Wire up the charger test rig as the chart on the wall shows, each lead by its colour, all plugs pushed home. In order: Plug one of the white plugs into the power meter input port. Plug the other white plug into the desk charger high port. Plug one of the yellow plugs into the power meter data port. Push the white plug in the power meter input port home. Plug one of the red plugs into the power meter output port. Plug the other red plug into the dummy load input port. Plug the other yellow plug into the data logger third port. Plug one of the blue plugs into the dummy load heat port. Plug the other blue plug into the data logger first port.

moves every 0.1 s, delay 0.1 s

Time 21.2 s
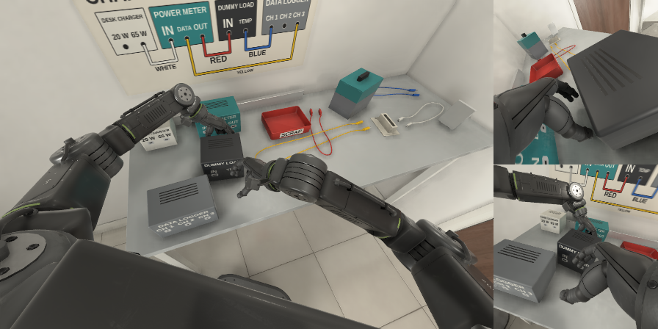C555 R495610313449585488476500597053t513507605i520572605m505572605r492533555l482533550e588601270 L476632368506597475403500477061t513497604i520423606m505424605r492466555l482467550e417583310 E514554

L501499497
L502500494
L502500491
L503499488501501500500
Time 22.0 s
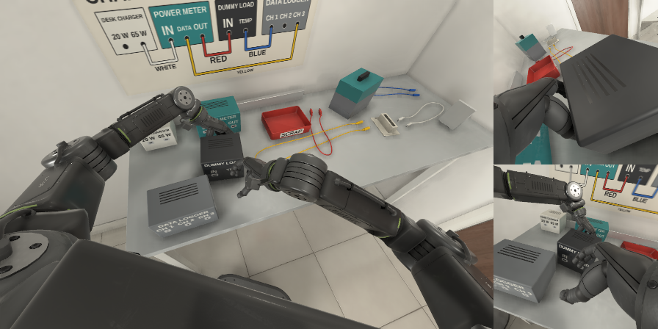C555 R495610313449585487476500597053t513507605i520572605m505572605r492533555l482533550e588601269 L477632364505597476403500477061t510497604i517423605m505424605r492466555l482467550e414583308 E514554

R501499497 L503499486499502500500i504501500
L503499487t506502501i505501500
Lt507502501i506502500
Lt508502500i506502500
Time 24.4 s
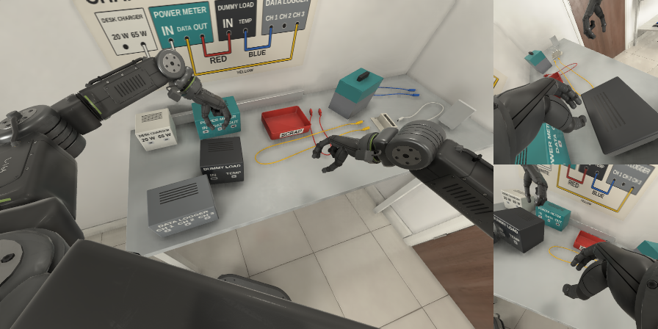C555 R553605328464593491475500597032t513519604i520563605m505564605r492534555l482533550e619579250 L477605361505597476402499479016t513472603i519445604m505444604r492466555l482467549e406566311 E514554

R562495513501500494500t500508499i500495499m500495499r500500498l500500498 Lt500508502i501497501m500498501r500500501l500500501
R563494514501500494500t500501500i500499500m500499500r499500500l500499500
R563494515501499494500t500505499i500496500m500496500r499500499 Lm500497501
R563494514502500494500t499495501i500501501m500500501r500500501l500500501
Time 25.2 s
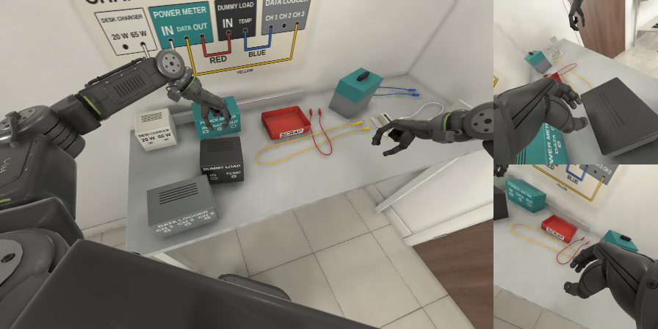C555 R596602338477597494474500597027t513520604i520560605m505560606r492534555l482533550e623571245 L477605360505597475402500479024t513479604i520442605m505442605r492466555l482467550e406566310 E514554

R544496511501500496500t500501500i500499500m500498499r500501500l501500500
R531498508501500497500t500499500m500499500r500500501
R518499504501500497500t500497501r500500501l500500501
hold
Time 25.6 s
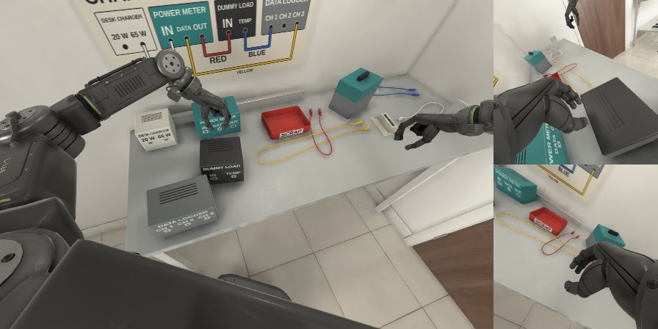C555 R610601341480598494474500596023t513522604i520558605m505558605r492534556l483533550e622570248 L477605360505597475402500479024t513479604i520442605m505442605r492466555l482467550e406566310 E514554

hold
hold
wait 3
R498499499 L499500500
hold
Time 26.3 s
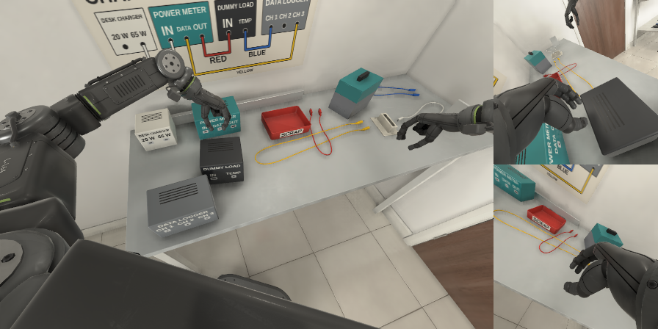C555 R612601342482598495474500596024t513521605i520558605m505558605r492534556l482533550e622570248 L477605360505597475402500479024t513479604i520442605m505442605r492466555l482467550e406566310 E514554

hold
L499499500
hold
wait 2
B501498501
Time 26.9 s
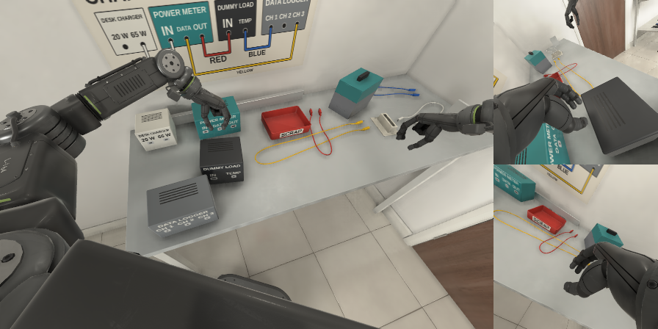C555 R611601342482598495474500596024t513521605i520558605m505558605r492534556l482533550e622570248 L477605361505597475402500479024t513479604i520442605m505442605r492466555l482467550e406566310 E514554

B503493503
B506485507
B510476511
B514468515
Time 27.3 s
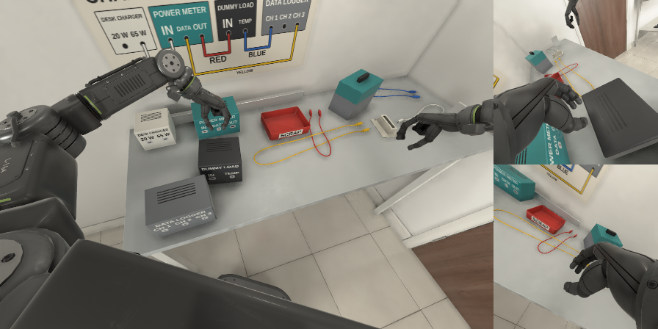C555 R612600342482598495474500596024t513521605i520558605m505558605r492534556l482533550e623570248 L477605361505597475402500479024t513479604i520442605m505442605r492466555l482467550e407566311 E514554

B518461518
B521454521
B523449524
R501500499 B525444526
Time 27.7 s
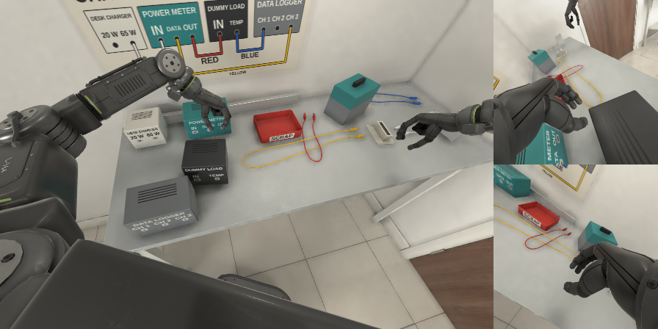C555 R611601342482598495474500596024t513521605i520558605m505558605r492534556l482533550e623570248 L477605361505597475402500479024t513479604i520442605m505442605r492466555l482467550e407566311 E514554

B528440528
B529437530
B530436531
B530435530
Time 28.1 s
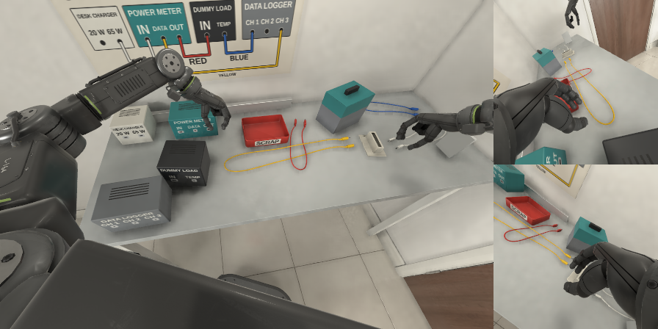C555 R611601342482598495474500596024t513521605i520558605m505558605r492534556l482533550e622570249 L477605361505597475402500479024t513479604i520442605m505442605r492466555l482467550e406566311 E514554

B530435530
B529436530
B528439529
B526442527
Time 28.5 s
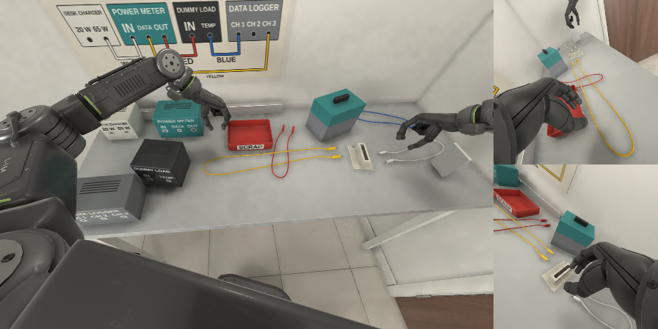C555 R611601342482598495474500596024t513521605i520558605m505558605r492534556l482533550e619570247 L477605361505597475402499479024t513479604i520442605m505442605r492466555l482467550e403566311 E514554

B524447525
B522453522
B519459519
B515465516
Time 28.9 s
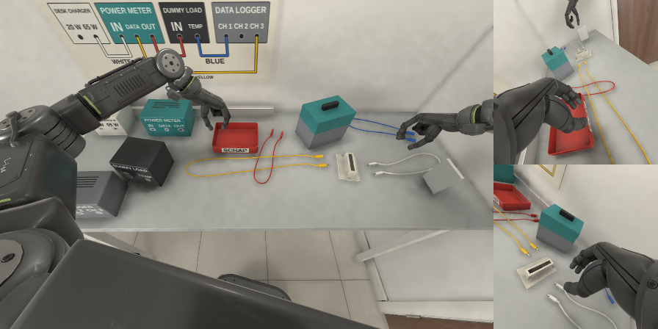C555 R611601342482598495474500596024t513521605i520558605m505558605r492534556l482533550e622570248 L476605361505597475402499479024t513479604i520442605m505442605r492466555l482467550e405566310 E514554

B512473513
B509481509
B505489505
hold
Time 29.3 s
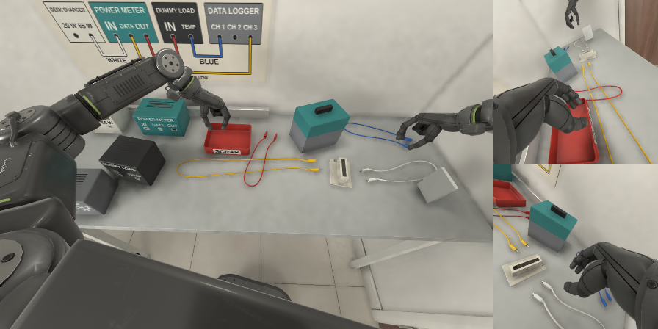C555 R611601342482598495474500596024t513521605i520558605m505558605r492534556l482533550e621570248 L476605361505597475402499479024t513479604i520442605m505442605r492466555l482467550e404566310 E514554

hold
hold
hold
hold
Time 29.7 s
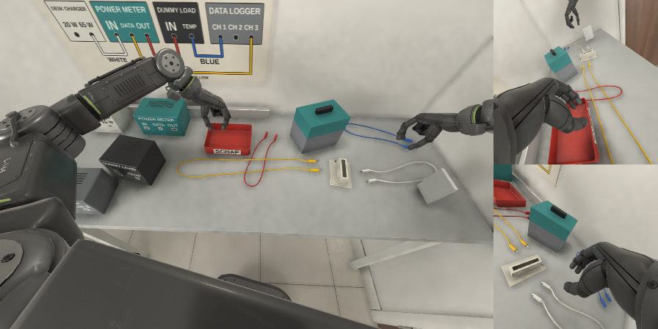C555 R611601342482598495474500596024t513521605i520558605m505558605r492534556l482533550e623570248 L477605361505597475402500479024t513479604i520442605m505442605r492466555l482467550e406566310 E514554

E498500
E483496
E455489
E422480
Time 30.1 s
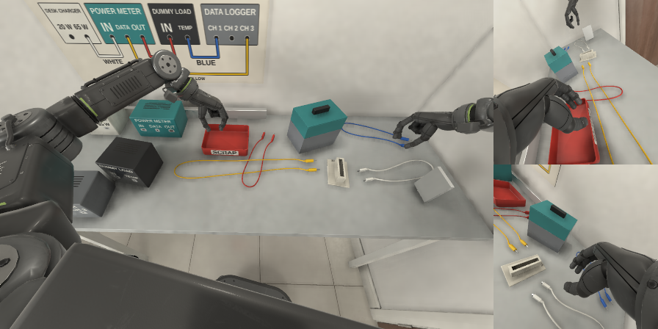C554 R604601348482598494468500595024t513521605i520558605m505558605r492534556l482533550e621570256 L469605359506597476404500473024t513479604i520442605m505442605r492466555l482467550e401566304 E511554

E400474
E396472
E413477
E445486
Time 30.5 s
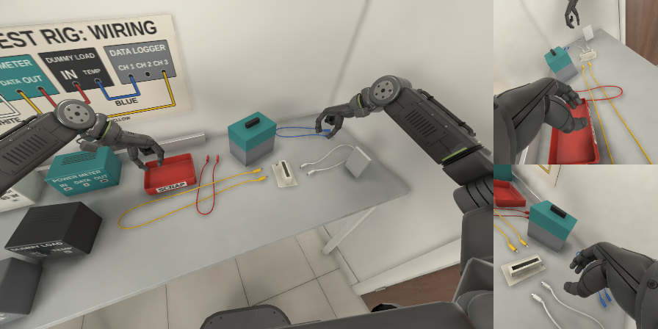C548 R549603379486598487433500574024t513521605i520558605m505558605r492534556l482533550e602572301 L421607334516597480423500437024t513479604i520442605m505442605r492466555l482467550e381568257 E487547

hold
hold
hold
hold
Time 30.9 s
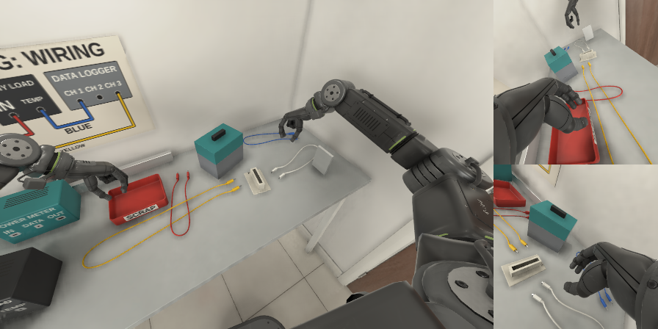C546 R535604383487598486426500567024t513521605i520558605m505558605r492534556l482533550e595573310 L411608326518597482429500430024t513479604i520442605m505442605r492466555l482467550e379569246 E482546

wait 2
R500503498
R499508498
R499517498
R498526498
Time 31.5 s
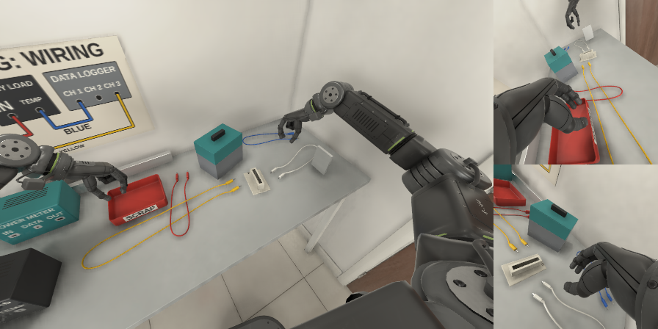C546 R535605382487598486426500567024t513521605i520558605m505558605r492534556l482533550e595573310 L411608326518597482429500430024t513479604i520442605m505442605r492466555l482467550e379569246 E482546

R498537497
R497545497
R497548497
R497547497
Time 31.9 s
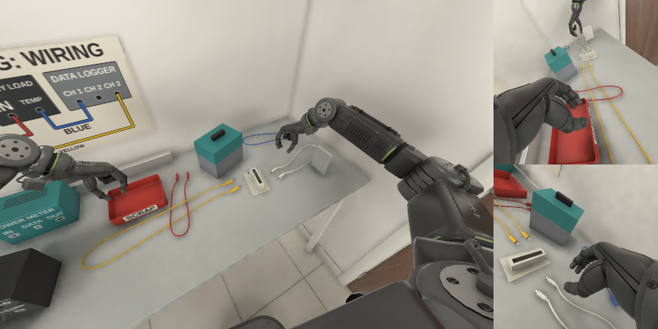C546 R534618382487598486426500567024t513521605i520558605m505558605r492534556l482533550e594577308 L411608326518597482429500430024t513479604i520442605m505442605r492466555l482467550e379569246 E482546

R497543497
R497538498
R499529498
R499520498
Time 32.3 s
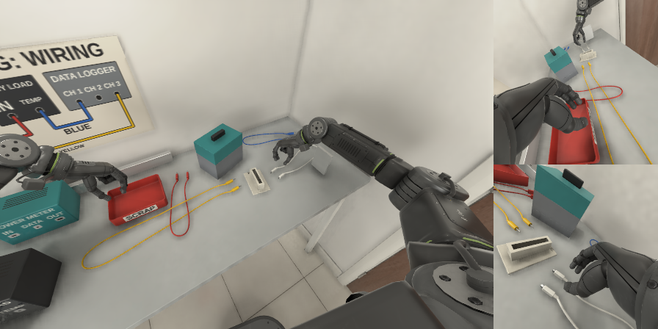C546 R533634382487598486426500567024t513521605i520558605m505558605r492534556l482533550e591585307 L411608326518597482429500430024t513479604i520442605m505442605r492466555l482467550e379569246 E482546

R500510499
R500504499
hold
hold
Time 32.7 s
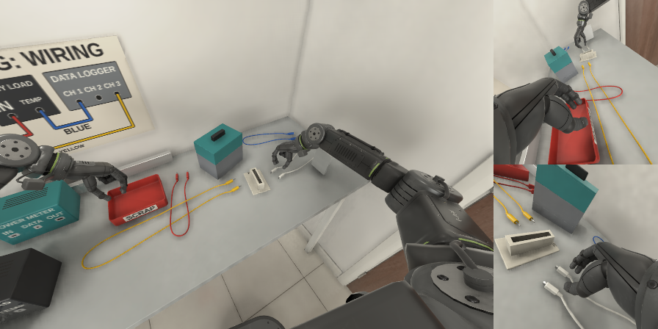C546 R533637382487598486426500567024t513521605i520558605m505558605r492534556l482533550e591586307 L411608326518597482429500430024t513479604i520442605m505442605r492466555l482467550e379569246 E482546

hold
R494503498500503500500
R489506498500505500500
R487512497500505500500
R488515497500505500500
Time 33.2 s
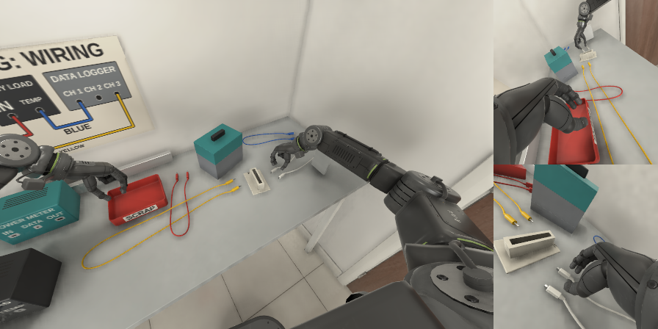C546 R530638381487598486428500570024t513521605i520558605m505558605r492534556l482533550e590586307 L411608326517597482429500430024t513479604i520442605m505442605r492466555l482467550e379569246 E482546

R493515497
R497511497
R499506497
R500503498
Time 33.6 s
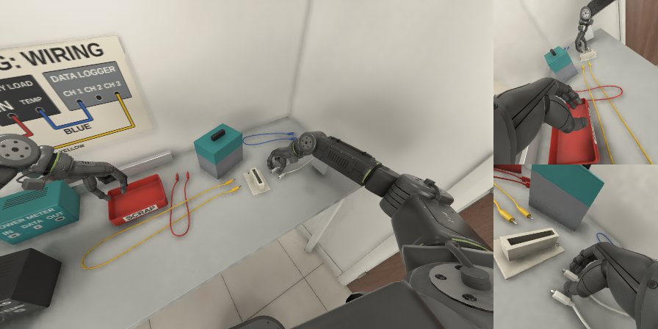C546 R528643380487598486431501572024t513521605i520558605m505558605r492534556l482533550e589589307 L411608326518597482429500430024t513479604i520442605m505442605r492466555l482467550e379569246 E482546

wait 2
Rm500501500
R500501499
R500502499
R500503499
Rt500504500i500497500m500499501
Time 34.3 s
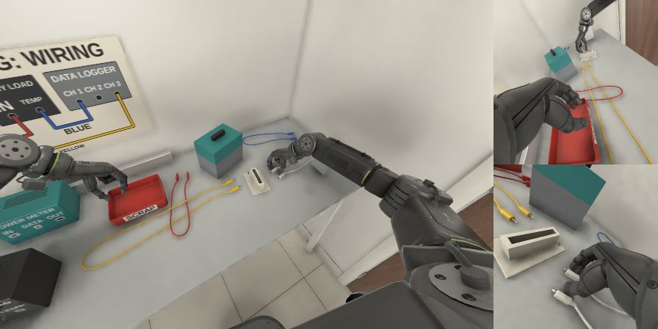C546 R528643381486598487431500572024t513521605i520558605m505557604r492534556l482533550e588589307 L411608326518597482429500430024t513479604i520442605m505442605r492466555l482467550e379569246 E482546

Rt500506500i500495500m500497501
R501503499i500495500
Rt500505500i500495500m500497501
R501504498t500505500i500495500m500497501
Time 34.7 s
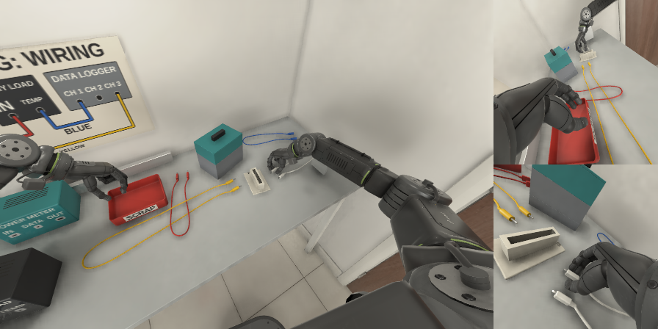C546 R528643381486598487431500572016t513526605i520553605m505555604r492534556l482533550e588589307 L411608326518597482429500430024t513479604i520442605m505442605r492466555l482467550e379569246 E482546

Rt500505500i500495500m500497501
Rt500505500i500494500m500496501
Rt500505500i500494500
Rt500501500i500499500m500496501
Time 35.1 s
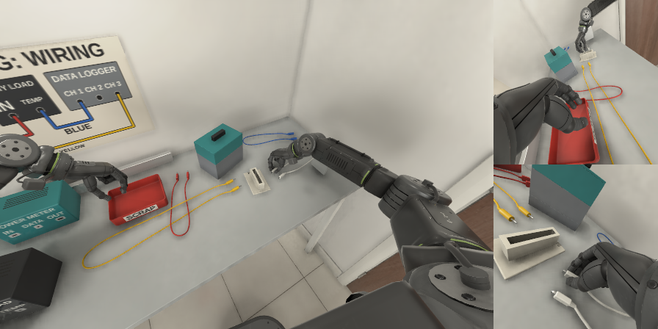C546 R528643381486598487431500572007t513530605i520548606m505552605r492534556l482533550e588589307 L411608326518597482429500430024t513479604i520442605m505442605r492466555l482467550e379569246 E482546

Rt500500499m500496501
Ri499500499m500496501
Rt500508498i499494499m499500500l500500499
Rt501517495i498491497m500498499r500500498l500500498
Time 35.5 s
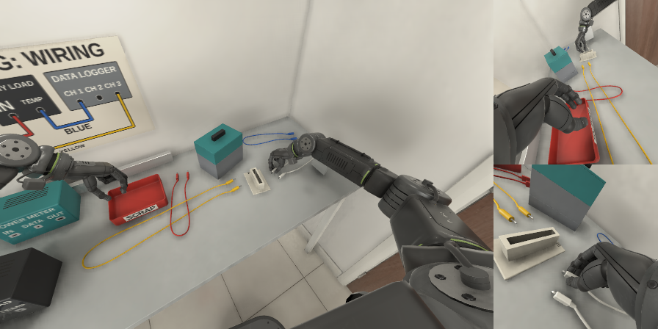C546 R528643381486598487431500572006t513529605i520548606m506549605r492534556l482533550e588589307 L411608326518597482429500430024t513479604i520442605m505442605r492466555l482467550e379569246 E482546

Rt502524491i498488495m499495497l501500498
Rt503523490i497487495m500492497r500500497l501501498
Rt503523489i497486494m499491496l501501498
R502501499t504528486i496483493m499488495r500500498
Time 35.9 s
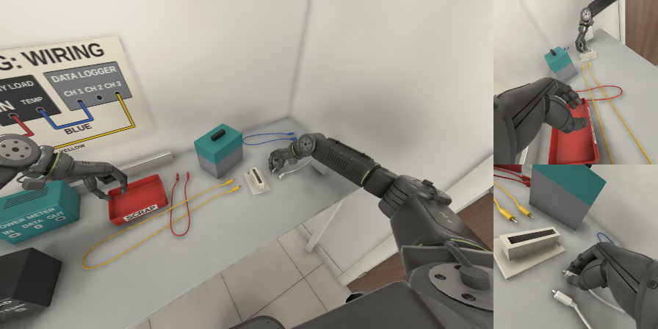C546 R528644381486598487431500572003t512533605i521547606m505550604r492534554l482533548e588589307 L411608326518597482429500430024t513479604i520442605m505442605r492466555l482467550e379569246 E482546

R502498498t504529485i495483492r500500498l500500498
R501491498r500500498l500500498
R500483499i499481491r500500498
R499480499t505524489i495488495m500490495r500500498l500500498
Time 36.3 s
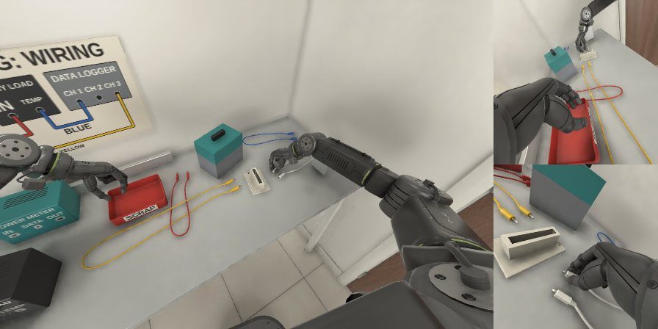C546 R528642380487598486431501572001t510533604i523544605m505550605r492534551l482534546e589588307 L411608326518597482429500430024t513479604i520442605m505442605r492466555l482467550e379569246 E482546

R500482499t506521490i495491496m500491495r500500498
R500489499t507521491r500501498l500501498
hold
hold
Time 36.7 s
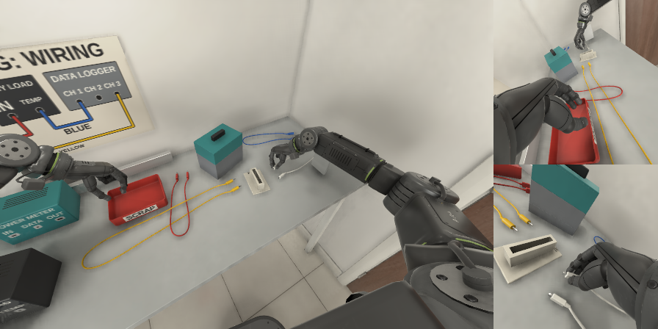C546 R528637381487598487431500572002t510533604i521546606m505550604r492534549l482534544e590587307 L411608326518597482429500430024t513479604i520442605m505442605r492466555l482467550e379569246 E482546

hold
R500500499t507521491i496488495r499501499
R500501499
R501504500
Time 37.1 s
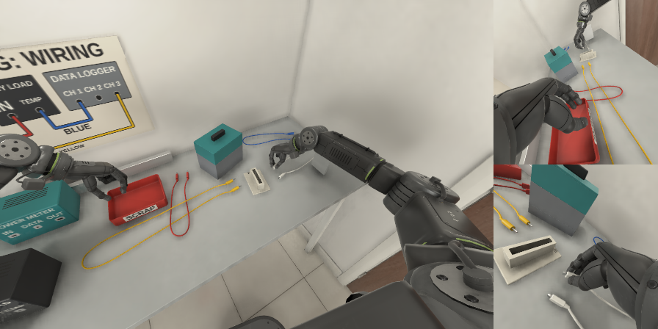C546 R528637381487598486431500572002t511533604i520547606m505550604r492535548l482535543e590587307 L411608326518597482429500430024t513479604i520442605m505442605r492466555l482467550e379569246 E482546

R501506500
R502509499
R502510499
R501511498
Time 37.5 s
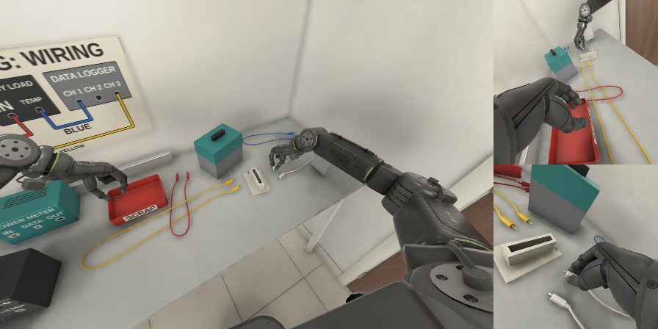C546 R528639381487598486431500572003t512533605i518547606m505549604r491535547l482535543e589587307 L411608326518597482429500430024t513479604i520442605m505442605r492466555l482467550e379569246 E482546

R500509498
R500507498
R500504499t504517494i499489496m500494498
Rt501506498i500496499m500498499
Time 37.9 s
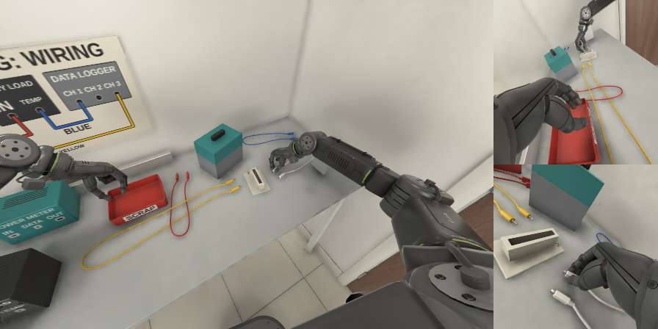C546 R528642381487598486431500572003t512533605i518547606m505549604r491535547l482535543e589589307 L411608326518597482429500430024t513479604i520442605m505442605r492466555l482467550e379569246 E482546

Rt500499500i500501500m500501500
Rt500499500i499501500m500501500
Rt500499500i499502500m500502500
Rt500498500i499502500m500502500
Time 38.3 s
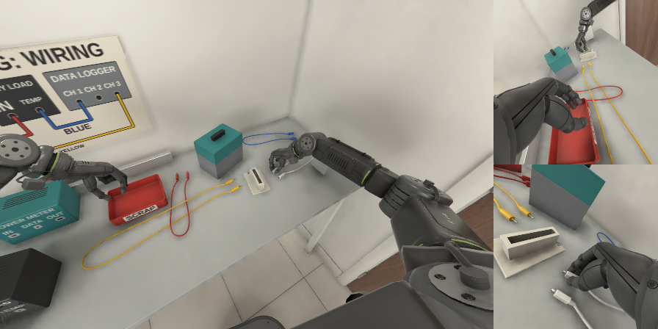C546 R528643381487598486431501572006t512531605i519549606m505550604r491535547l482535543e588589307 L411608326518597482429500430024t513479604i520442605m505442605r492466555l482467550e379569246 E482546

Rt501493499i499507499m500506500r500500501l500500501
Rt501492499i501507499m500507500r500500503l501498502
Rt501494500m500505501r500499503l500499504
Rm500501501r500499506l500499503
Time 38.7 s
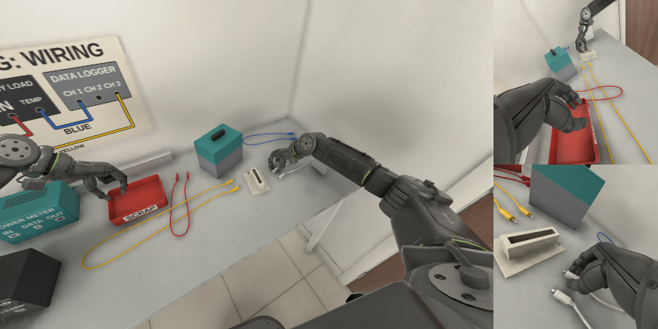C546 R528643381487598486431500572019t512524604i518555606m505557604r491535549l482533544e588589307 L411608326518597482429500430024t513479604i520442605m505442605r492466555l482467550e379569246 E482546

Ri501500500m500499501
Rl500500501
Rr500500502l500500501
hold
